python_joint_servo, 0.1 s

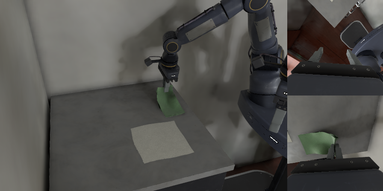R joints -37 45 -58 94 12 53 -17, 490 -274 941, 0 -13 -99, 0 -99 13, 4. L joints -44 3 -27 106 -18 78 -29, 361 190 1098, 1 0 -100, -78 -63 0, 80. Torso joints 513. Camera 855 583 1506, -25 -80 -55, -96 29 1
right.servo_j([-0.647, 0.778, -1.014, 1.645, 0.210, 0.932, -0.289])
right.gripper.move(0.004)
left.servo_j([-0.765, 0.057, -0.464, 1.843, -0.316, 1.356, -0.511])
left.gripper.move(0.080)
torso.move(0.513)

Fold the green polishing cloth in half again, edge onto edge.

right.servo_j([-0.802, 0.856, -1.095, 1.632, 0.133, 0.978, -0.150])
right.gripper.move(0.000)
left.servo_j([-0.765, 0.057, -0.464, 1.844, -0.316, 1.355, -0.511])
